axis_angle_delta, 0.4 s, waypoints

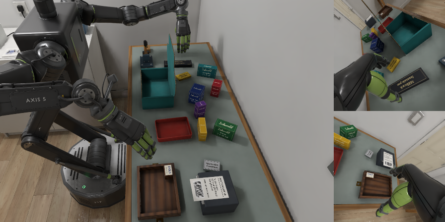R 319 -475 218, 0 0 -100, 92 -39 0, 96, tips 15 -12 123, 21 106 124, 4 106 125, -13 107 122, -28 104 102. L 563 238 133, 0 0 -100, 6 100 0, 91, tips 15 6 125, 21 -100 126, 4 -102 125, -12 -101 122, -28 -101 104. Base. Camera 369 -892 789, 8 69 -72, 99 -11 1

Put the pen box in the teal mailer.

right position: 0.0 0.0 0.0
left position: 0.0 -0.2 -5.6; rotation: -0.06 -0.90 0.43 0.1; gripper: 7.4; thumb: 0.0 -0.8 0.1; index: 0.0 0.7 0.0; middle: 0.0 0.7 0.0; ring: 0.0 0.9 0.0; little: 0.1 0.8 0.4
base: 0.0 0.0 0.0
